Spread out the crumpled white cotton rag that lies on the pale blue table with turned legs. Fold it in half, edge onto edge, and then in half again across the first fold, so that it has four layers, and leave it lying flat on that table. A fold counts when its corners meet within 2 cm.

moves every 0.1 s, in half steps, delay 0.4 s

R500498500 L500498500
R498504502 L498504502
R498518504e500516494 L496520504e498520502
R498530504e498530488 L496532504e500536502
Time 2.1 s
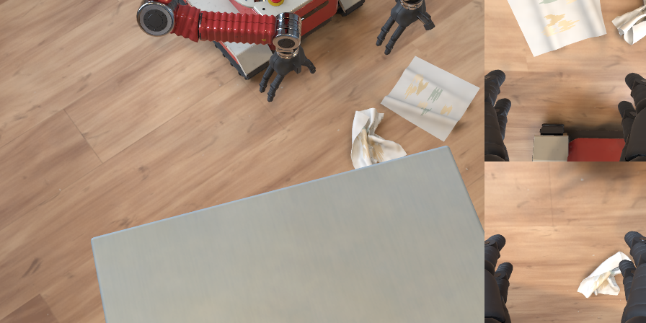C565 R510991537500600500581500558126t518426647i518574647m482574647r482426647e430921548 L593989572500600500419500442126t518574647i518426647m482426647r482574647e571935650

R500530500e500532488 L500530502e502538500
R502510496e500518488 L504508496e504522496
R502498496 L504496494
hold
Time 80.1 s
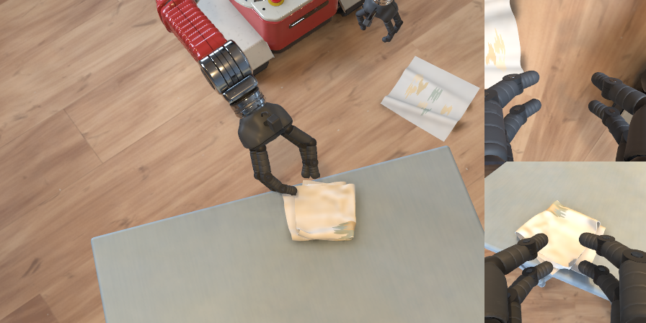C565 R512832391551556435421500438033t519474647i518524646m482524647r482476647e454829500 L577999585500600500419500559057t518536647i518463647m482463646r482537646e588937666

hold
R500502502
R500510502
R498514500
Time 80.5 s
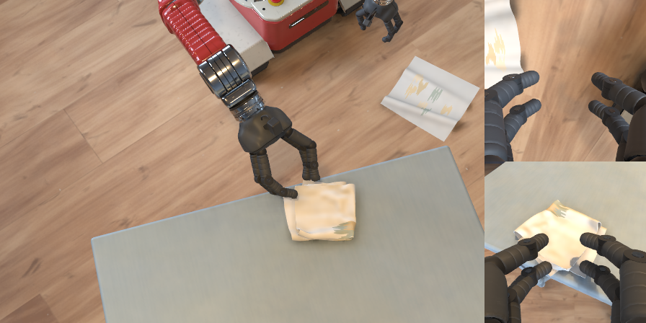C565 R512832391552556435422500437033t519475647i518524646m482525647r482476647e454830500 L577999585500600500419500559057t518536647i518463647m482463646r482537646e588937666

R500512500
R500510502
R500510500
R498504500
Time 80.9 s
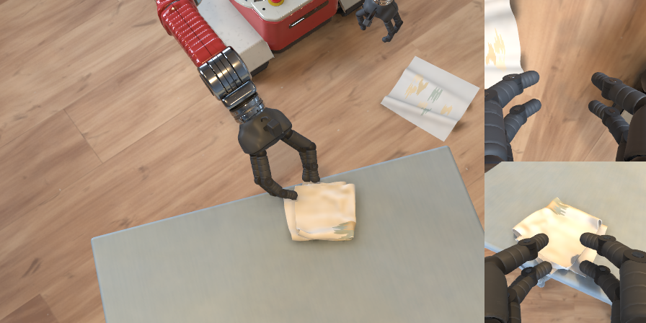C565 R512835390552556435422500437033t519475647i518524646m482525647r482476647e453831500 L577999585500600500419500559057t518536647i518463647m482463646r482537646e588937666

R498504500502500500500
hold
hold
Rm500492500r500508500
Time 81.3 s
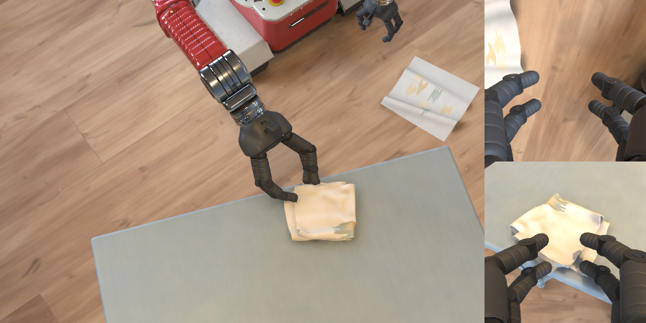C565 R512836390552555435422500437033t519475647i518524646m482525647r482476646e452832499 L577999585500600500419500559057t518536647i518463647m482463646r482537646e588937666

Rm500493501r500507501
Rr500506501
Rm500494500r500503501
hold
Rr500502500
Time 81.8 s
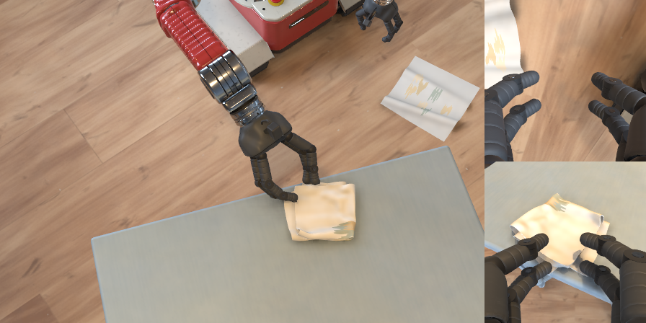C565 R512836390552556435422500437033t519475647i518524646m482524647r482478647e452832499 L577999585500600500419500559057t518536647i518463647m482463646r482537646e588937666

Rm500497500
Rm500498500r500501500
hold
Rm500499500r500500501
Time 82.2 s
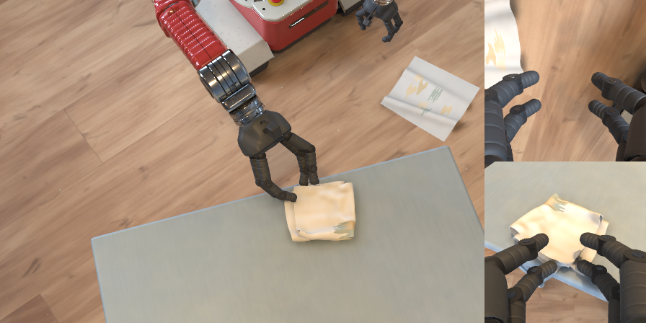C565 R512836391552556435422500437033t519475647i518524646m482521648r482482648e452832499 L577999585500600500419500559057t518536647i518463647m482463646r482537646e588937666

Rr500499501
hold
Rm500499500r500508499
Rr500514495
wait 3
Rr500501500
Rm500500501
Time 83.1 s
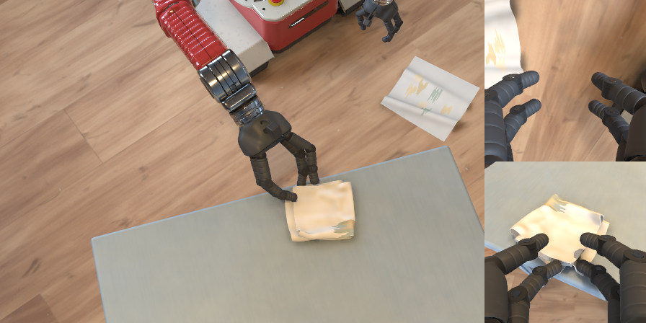C565 R512836391552556435422500437033t519475647i518524646m482521648r482495644e452832499 L577999585500600500419500559057t518536647i518463647m482463646r482537646e588937666

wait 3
R500496502m500501500
R500486504
R498478508
R496476512m500501499
R496484508
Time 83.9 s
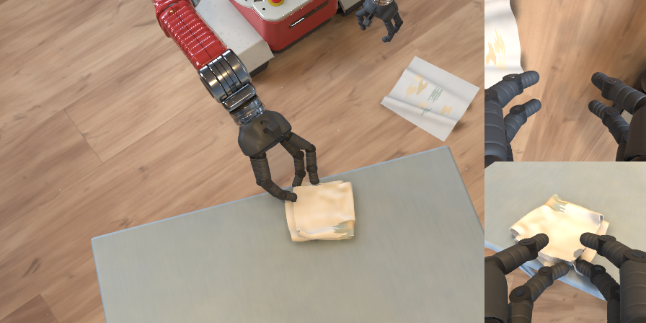C565 R512836391552556436422500437033t519475647i518524646m482521649r482496644e452832499 L577999585500600500419500559057t518536647i518463647m482463646r482537646e588937666

Rm500501499
Rm500501499
hold
Rt500502500i500499500m500501499r500481503
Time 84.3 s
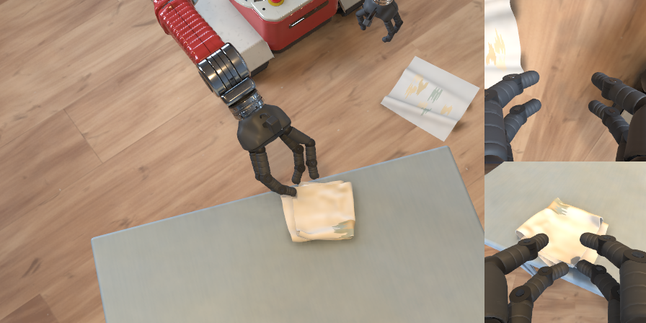C565 R512832392552556436422500437033t519475647i518524646m482522648r482496644e451830500 L577999585500600500419500559057t518536647i518463647m482463646r482537646e589937666

R506496500498508500500t500498500i500503500m500505500r500477503
R514494500498516500500t500494500i500506500m500508500r500476502
R516492502500520500500t500491500i500510500m500511500r500482500
R516494502500520500500t500490500i500511500m500511500r500486500
R516494502498520500500t500489500i500512500m500512500r500487500
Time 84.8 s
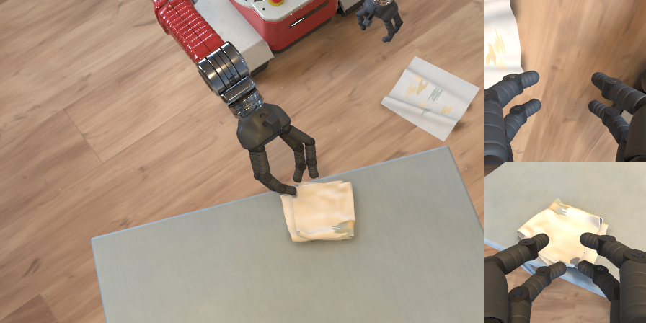C565 R512832392551556434421500439033t519475647i518524646m482523647r482484646e451830500 L577999585500600500419500559057t518536647i518463647m482463646r482537646e589937666

R516494502498520500500t500489500i500512500m500512500r500488500
R518492502500520498500t500489500i500512500m500512500r500488500
R518494500500520498500t500489500i500512500m500512500r500488500
R514494500500520500500t500489500i500512500m500512500r500488500
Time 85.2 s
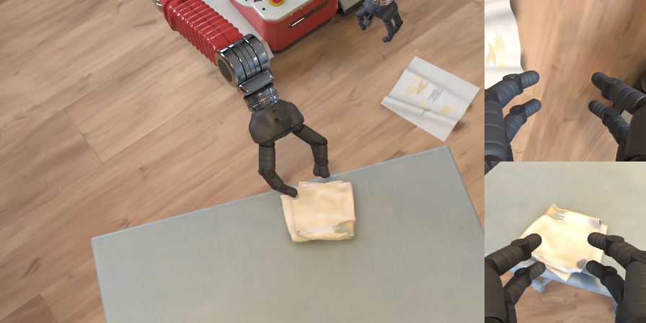C565 R516832392540555427413500451056t519464647i518536647m482536647r482464647e453828500 L577999585500600500419500559057t518536647i518463647m482463646r482537646e589937666

R514492502498518500500t500489500i500512500m500512500r500488500
R516492502498520500500t500488500i500512500m500512500r500489500
R516494500500518500500t500490500i500509500r500491500
R510494500500512500500t500494500
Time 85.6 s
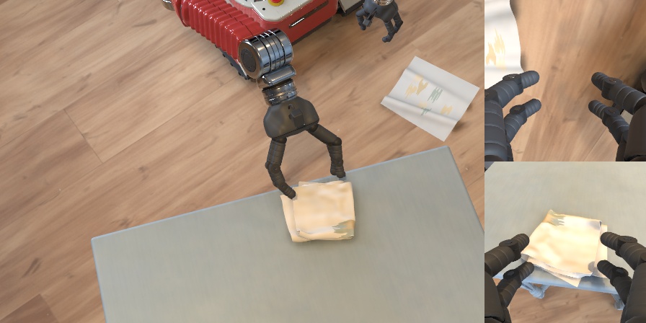C565 R520831391528555421406500467088t519448647i518552647m482552647r482448647e458826501 L577999585500600500419500559057t518536647i518463647m482463646r482537646e588937666

Rt500498500
hold
hold
R498508502498496506500
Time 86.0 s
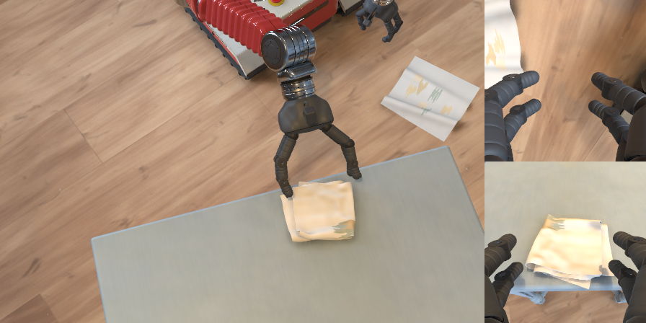C565 R522830391520555419403500477109t519437647i518562647m482562647r482438647e464825501 L577999585500600500419500559057t518536647i518463647m482463646r482537646e588937666

R494518502496492512500
R494520498498494510500
R494510494
R494504494
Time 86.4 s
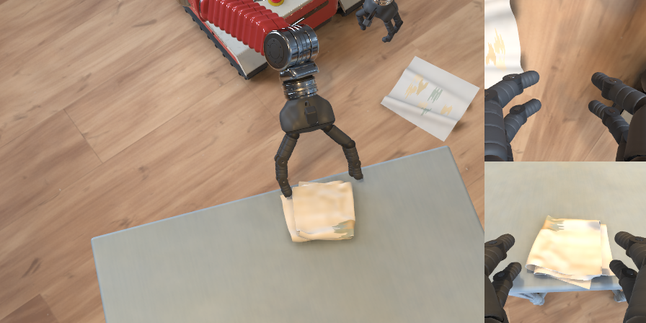C565 R522831391519555418403499476110t519437647i518563647m482562647r482437647e463825501 L577999585500600500419500559057t518536647i518463647m482463646r482537646e588937666

R490500494
R488498496
R490496498
R494496500e494496504
